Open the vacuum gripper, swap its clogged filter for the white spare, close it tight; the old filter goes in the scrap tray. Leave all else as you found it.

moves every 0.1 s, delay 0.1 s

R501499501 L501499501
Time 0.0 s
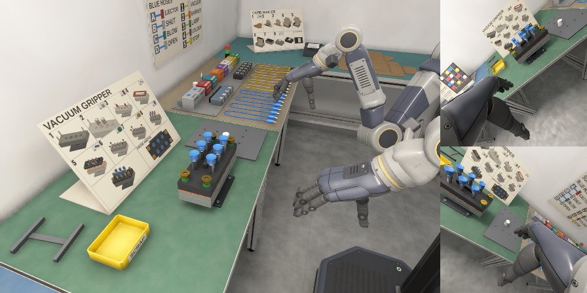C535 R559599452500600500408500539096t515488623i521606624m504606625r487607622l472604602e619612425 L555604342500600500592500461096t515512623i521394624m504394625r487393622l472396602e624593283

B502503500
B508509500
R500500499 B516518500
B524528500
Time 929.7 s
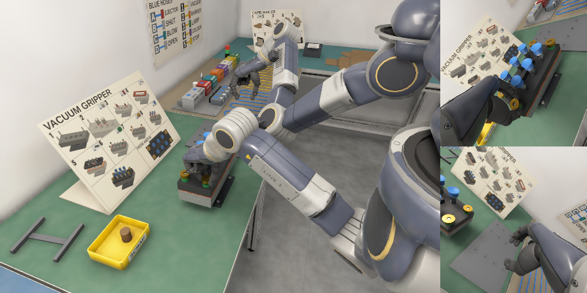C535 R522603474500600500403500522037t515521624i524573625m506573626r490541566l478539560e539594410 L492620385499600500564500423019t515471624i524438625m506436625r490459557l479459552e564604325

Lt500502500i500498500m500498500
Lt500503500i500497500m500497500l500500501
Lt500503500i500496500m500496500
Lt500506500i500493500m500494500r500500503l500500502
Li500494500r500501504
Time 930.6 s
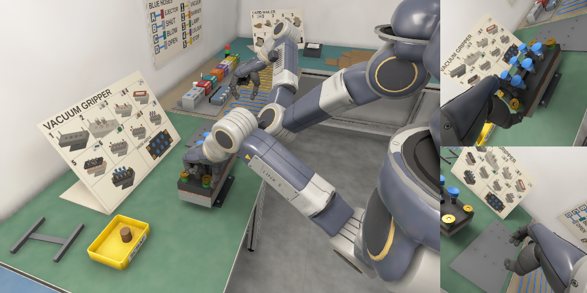C535 R522603474500600500403500522037t515521624i524573625m506573626r490541566l478539560e539594410 L492620385500600500565500424035t515479625i524428625m506428625r490460562l479462557e564604325

L501500499500459500500r500500502
L502499499500451500500r500500502l500500501e519483512
L501498499500449501500
L500499499500448501500r500499501l500500501
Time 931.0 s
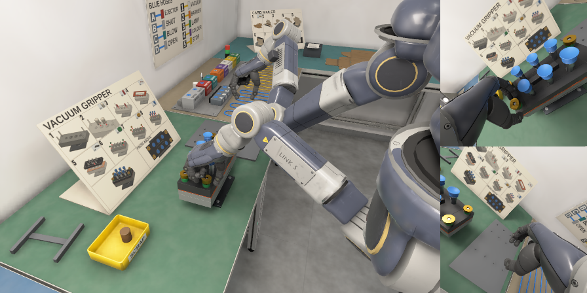C535 R522603473500600500403500522037t515521624i524573625m506573626r490541566l478539560e539594410 L492620385501600500597499474036t515479625i524428625m506428625r490461565l479462558e569600327

L499499499500448501500r500499501l500499501
L500499499500448500500
L500498499499452500500
L500498499499471501500e486478521
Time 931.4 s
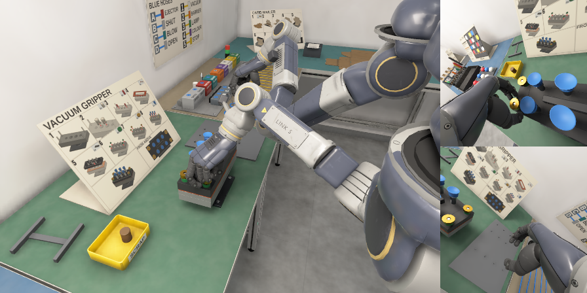C535 R521603474500600500403500522037t515521624i524573625m506573626r490541566l478539560e539594410 L492620385500600500582500558036t515479625i524428625m506428625r490460566l479461560e565586342

hold
L501499498500499500500
L501499498
Lt500495500i500504500m500504500
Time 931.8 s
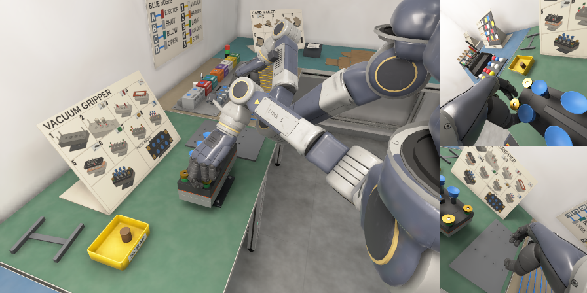C535 R522603473500600500403500522037t515521624i524573625m506573626r490541566l478539560e539594410 L491620385500600499577501564036t515479625i524428625m506428625r490460566l479461560e564584344

Lt500494500i500505500m500505500
Li500505500m500505500
Lt500495500i500505500m500505500
Lt499495500i500505500m500505500
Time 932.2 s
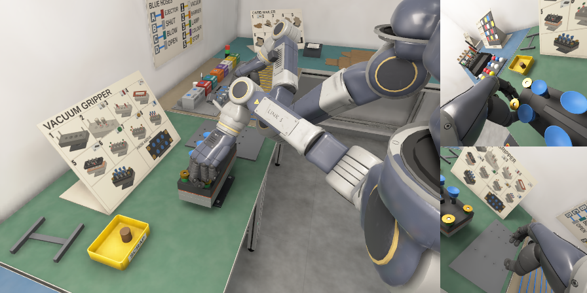C535 R522603474500600500403500522037t515521624i524573625m506573626r490541566l478539560e539594410 L491620385500600499577501564025t516473625i524433625m506434625r490460566l479461560e564584344

Lt499498500i500505500m500505500
L500499498501503500500t500501500i500505500m500499500
L501500498501521499500t500494498i500502499m500502499
L502501499500541499500t501485496i499504498m500505498r500500498l500500498
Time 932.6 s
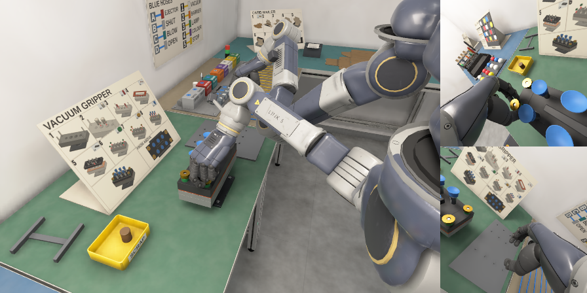C535 R521603474500600500403500522037t515521624i524573625m506573626r490541566l478539560e539594410 L491620385500600500581500559021t516473625i524438626m506436626r490460566l479461560e565584344

L501500498500550500500t501478493i498508497m500509496r500500497
L501500498500552501500t501479493i498510497m499510496r500500497l501500497e510525471
L500500498500551501500r500500497
L500500498500551500500t500481494r500500497l501499498
